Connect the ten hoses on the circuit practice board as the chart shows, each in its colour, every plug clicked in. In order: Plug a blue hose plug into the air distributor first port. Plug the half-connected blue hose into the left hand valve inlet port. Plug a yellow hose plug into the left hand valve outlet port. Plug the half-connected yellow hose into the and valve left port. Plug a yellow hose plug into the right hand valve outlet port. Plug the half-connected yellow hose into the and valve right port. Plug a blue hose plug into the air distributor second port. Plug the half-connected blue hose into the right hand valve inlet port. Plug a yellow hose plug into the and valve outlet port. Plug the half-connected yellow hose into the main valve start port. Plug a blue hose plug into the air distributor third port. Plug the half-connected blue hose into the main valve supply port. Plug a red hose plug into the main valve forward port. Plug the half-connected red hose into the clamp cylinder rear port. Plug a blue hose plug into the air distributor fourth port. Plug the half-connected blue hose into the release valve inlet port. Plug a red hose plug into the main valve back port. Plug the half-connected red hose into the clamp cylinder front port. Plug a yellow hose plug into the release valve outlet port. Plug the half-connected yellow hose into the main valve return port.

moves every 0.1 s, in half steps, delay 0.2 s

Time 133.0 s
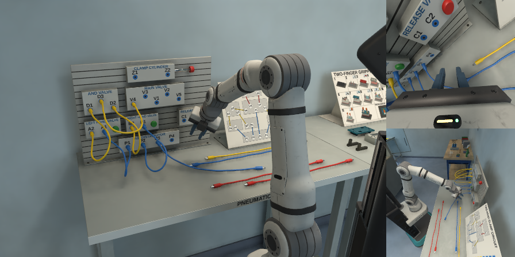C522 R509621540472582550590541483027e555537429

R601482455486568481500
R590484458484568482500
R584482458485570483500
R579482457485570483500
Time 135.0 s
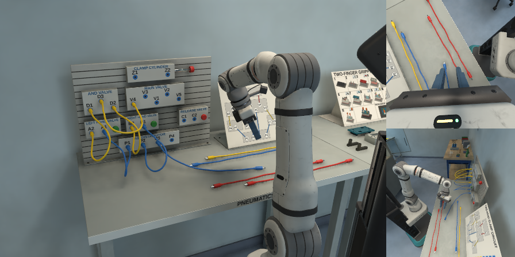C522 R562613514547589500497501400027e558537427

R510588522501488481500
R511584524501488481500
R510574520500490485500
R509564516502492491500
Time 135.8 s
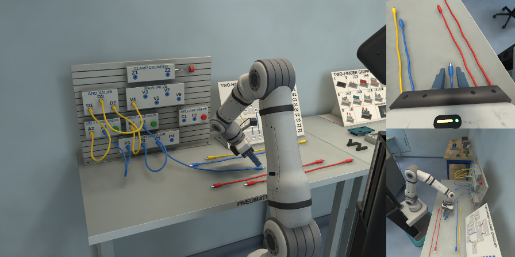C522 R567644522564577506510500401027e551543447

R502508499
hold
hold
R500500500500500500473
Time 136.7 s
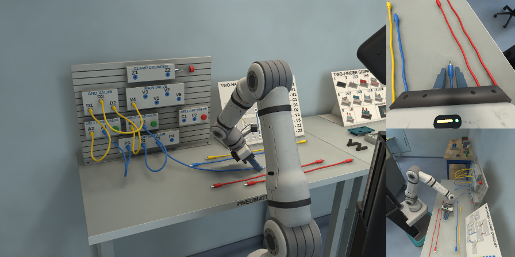C522 R568649522564577507510500401017e551544449

hold
hold
R492480502500496500500
R480462504500492500500
R457446508500480500500
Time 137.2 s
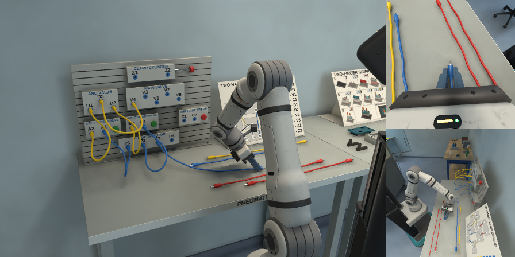C522 R568649522564577507510500401013e551544449

R435442514499468502500
R414438518499456502500
R401440518499448502500
R397442519499444502500
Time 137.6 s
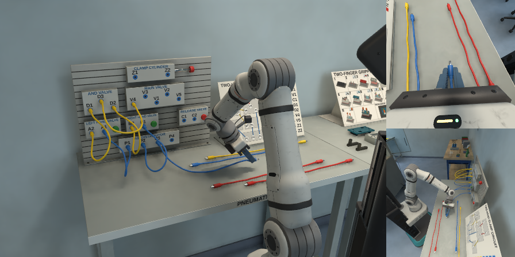C522 R559639524562577515524500403013e550542442

R401442518497442503500
R407442516499442502500
R408444514499442502500
R410446513499442502500
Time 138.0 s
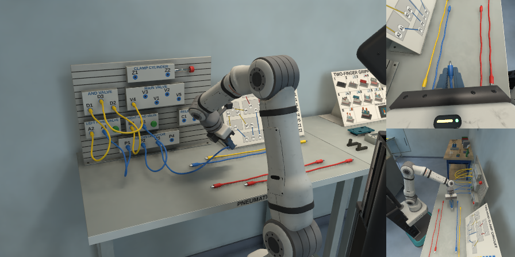C522 R538626527550579536560499420013e549539433

R409448515501442502500
R407448518501442502500
R405448518500442500500
R401448518502442499500
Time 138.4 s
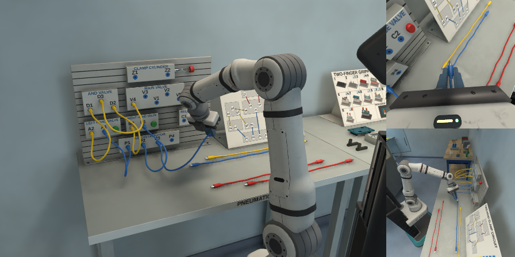C522 R518614530530579553588499452013e551537427

R401448516502442501500
R404448515502446501500
R411452515502450501500
R419460515502456501500
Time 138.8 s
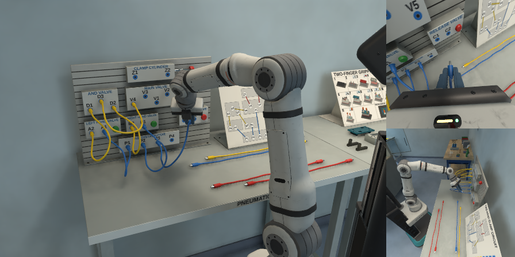C522 R497603534505579561600499493013e550537426

R430466516503462503500
R442472516503470503500
R454480519502476501500
R469490521502486501500
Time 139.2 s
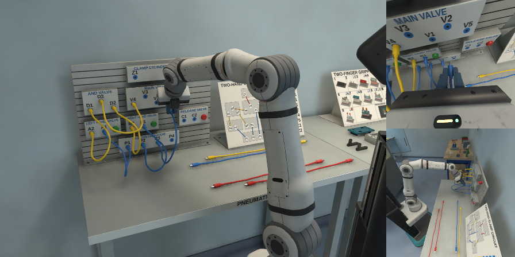C522 R480594537484578561597500525013e547538429

R483498521501494502500
R493500512
R497500505500498500500
hold
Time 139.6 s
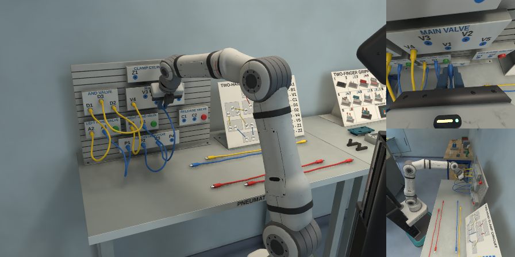C522 R473592541476577560593500536013e544540433

hold
hold
hold
R496498507498500499500
R490498517
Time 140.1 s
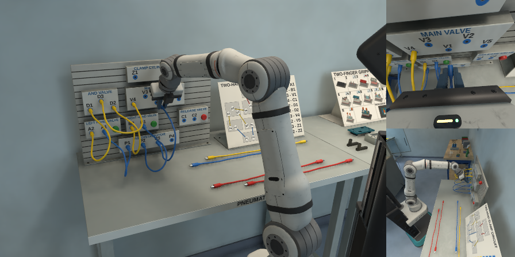C522 R472592542476577560593500537013e544540433

R488500524
R490498524
R491498521
R493500519
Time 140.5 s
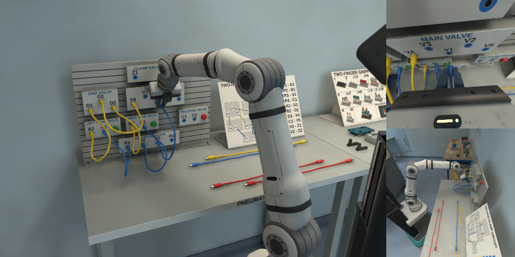C522 R471592545477578559593500537013e541541437

R494500514
R494498514
R495498512
R496500509
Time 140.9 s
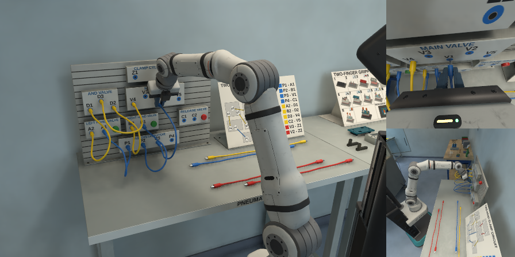C522 R469592549476578559593500537013e539543440

R498500507
hold
hold
hold
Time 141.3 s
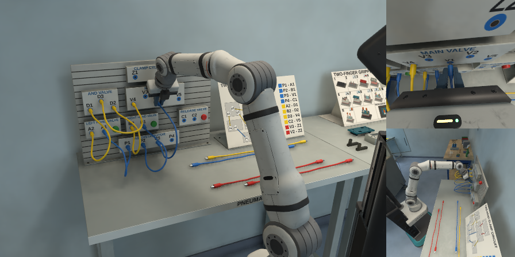C522 R469591550477578558593500537013e538544442

hold
R499500504
R498500509
R495500512
R494500514500502500500
R492500517
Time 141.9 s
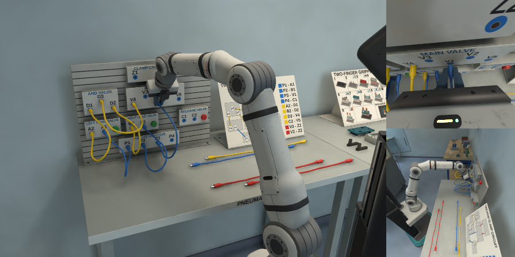C522 R468591551477578558593500537013e537544443

R493500519
hold
hold
hold
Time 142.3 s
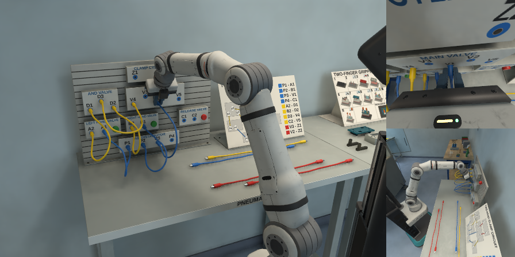C522 R468591552478579558593500536013e536545444

R496500509
R497500505502500501514
hold
hold
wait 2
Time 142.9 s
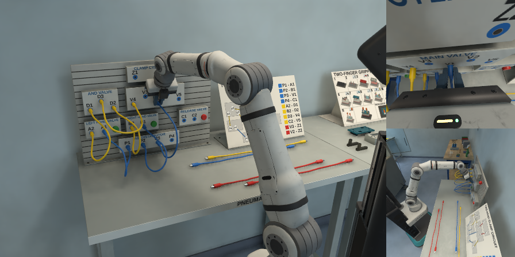C522 R468591552477579558593500537013e537545444

hold
R503496497
R511486488500496500500
R523474477498490501500
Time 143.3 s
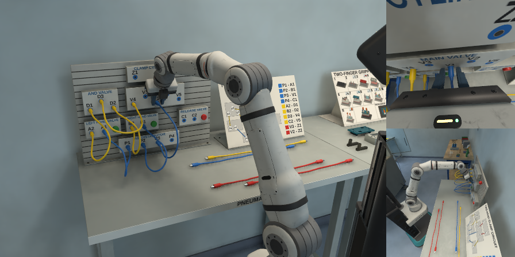C522 R467592553477578558593500536027e536545444

R548478464495478497500
R574492452492464494500
R594512442490452493500
R602534434490442493500
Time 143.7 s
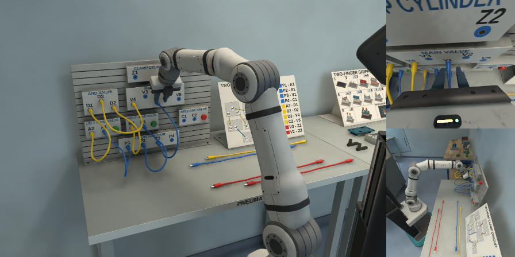C522 R473588548473579555590500544027e542542440

R595554425491436490500
R583564418493436490500
R574568415493436491500
R571570411495436491500
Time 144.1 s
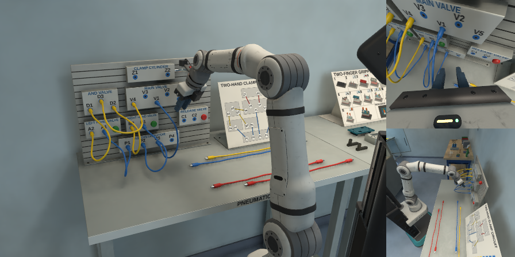C522 R493594534459584536566499576027e554537428

R569572412496436493500
R565574413496438493500
R567574421496440493500
R567568427498442494500
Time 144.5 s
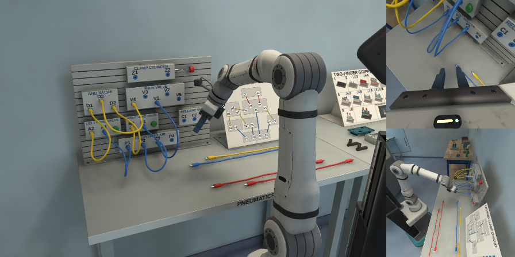C522 R508609516452587513525499597027e560536421

R559558437499448496500
R549550447499454496500
R539542456499462496500
R531532464499470496500
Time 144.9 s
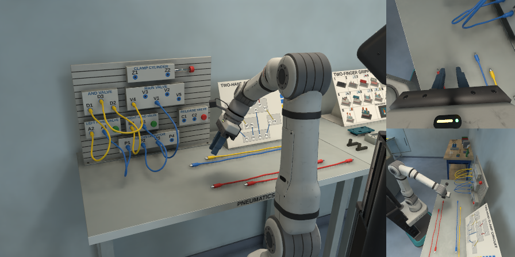C522 R521623501454588494484499599027e562535420

R523522473497480497500
R514516484499486498500
R506508492
hold
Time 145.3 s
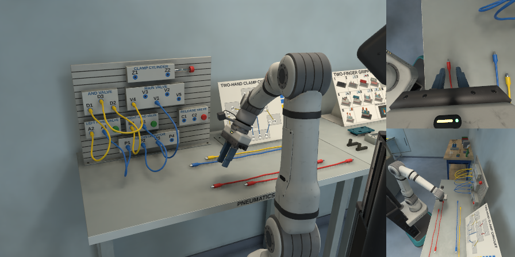C522 R528630493458589483462500593027e562535420

R500500500
R500500500
R499502498499500502500
R497514497496500507500
R493528496492500515500
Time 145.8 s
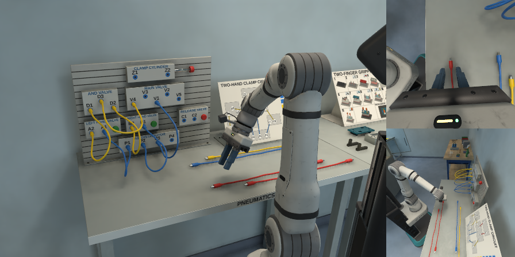C522 R529631492459589482459500591027e562535420

R489536497490502522500
R489536497491502526500
R491538496491502521500
R488542495493500512500
